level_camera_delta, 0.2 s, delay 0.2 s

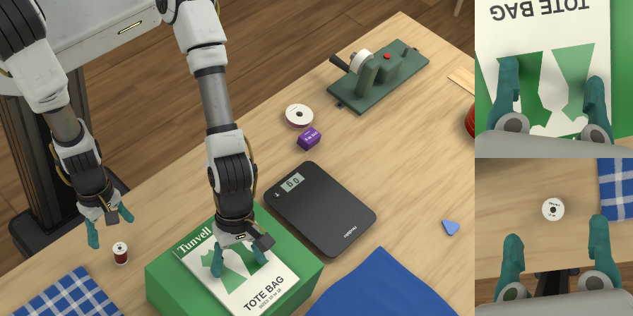R -152 1056 610, 25 94 -23, -69 0 -72, 72. L 95 986 512, 15 91 -39, -93 0 -36, 72. Camera 1149, 8 79 61, 100 -9 0

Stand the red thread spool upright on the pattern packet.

R511535489 L504471522500497500500
